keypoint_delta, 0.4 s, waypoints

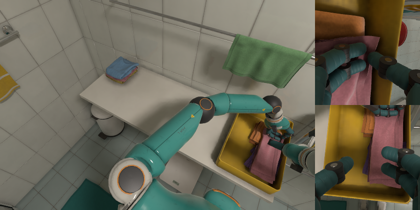R 414 591 259, 14 81 57, 88 15 -44, 34, tips 0 -26 145, 12 25 147, -12 25 147. L 550 753 385, 53 83 -16, 71 -54 -45, 1, tips 0 9 142, 12 -10 145, -12 -9 145. Base. Camera 1667, -2 79 61, 100 2 0

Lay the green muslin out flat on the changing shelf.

R500500500504501498496499502t500501500i500499500m500499500 L500500499508494496493506506t500506503i500495502m500495501 B500500500
